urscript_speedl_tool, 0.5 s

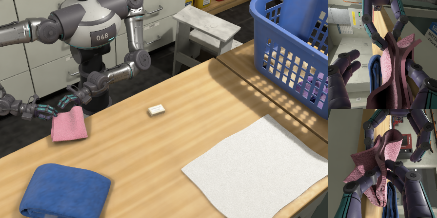R -323 1047 991, 98 14 -11, 14 -99 -1, 1, tips 0 -6 97, 8 8 99, -8 6 99. L -290 1036 1002, -61 15 -78, 9 99 12, 52, tips 0 32 96, 8 -32 97, -8 -31 97. Camera 1076, 4 71 70, 100 -5 0

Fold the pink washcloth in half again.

speedl(in_tool([-0.001, 0.001, -0.003, 0.00, 0.00, 0.00]), a=5) # right
rq_move(255) # right
set_thumb([0.000, 0.000, 0.000]) # right
set_index([0.000, 0.000, 0.000]) # right
set_middle([0.000, 0.000, 0.000]) # right
speedl(in_tool([-0.001, 0.005, -0.001, 0.00, 0.00, 0.00]), a=5) # left
rq_move(131) # left
set_thumb([0.000, -0.006, 0.000]) # left
set_index([0.000, 0.014, 0.000]) # left
set_middle([0.000, 0.016, 0.000]) # left
